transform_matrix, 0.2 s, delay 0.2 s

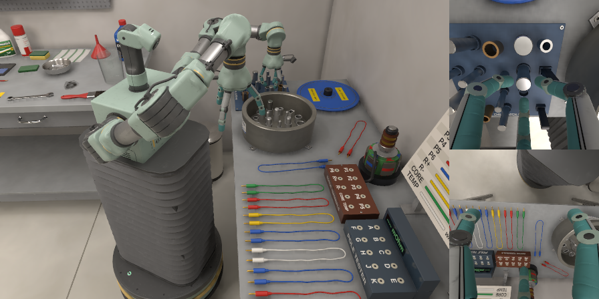R 383 -8 1163, 0 0 -100, 0 100 0, 142, tips 0 -82 147, 71 41 147, -71 41 147. L 284 599 944, 0 -1 -100, 84 -54 0, 40, tips 0 28 146, 24 -14 147, -24 -14 147. Base. Camera 754 -776 1707, -37 69 -63, 89 45 -2
right matrix: -1.000 0.002 -0.004 0.383 0.002 1.000 0.000 -0.008 0.004 0.000 -1.000 1.163; gripper: 0.142; thumb: 0.000 -0.082 0.147; index: 0.071 0.041 0.147; middle: -0.071 0.041 0.147
left matrix: 0.538 0.843 -0.002 0.284 0.843 -0.538 -0.005 0.599 -0.005 0.002 -1.000 0.944; gripper: 0.040; thumb: 0.000 0.028 0.146; index: 0.024 -0.014 0.147; middle: -0.024 -0.014 0.147
base: 0.000 0.000 0.000

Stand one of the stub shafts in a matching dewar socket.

right matrix: -1.000 0.002 -0.003 0.383 0.002 1.000 0.001 -0.008 0.003 0.001 -1.000 1.163
left matrix: 0.538 0.843 -0.001 0.283 0.843 -0.538 -0.003 0.600 -0.003 0.000 -1.000 0.922; middle: -0.023 -0.014 0.146
